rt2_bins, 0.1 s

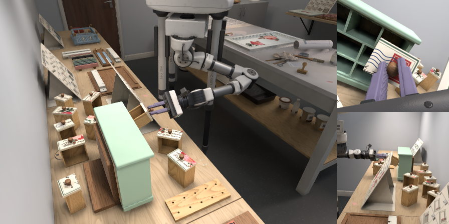R 640 -54 195, 63 -77 -2, -57 -48 67, 16. Base. Camera 1406 208 718, -81 -20 -55, -24 97 0

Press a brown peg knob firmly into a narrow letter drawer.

0 128 128 128 131 132 127 255 128 128 128
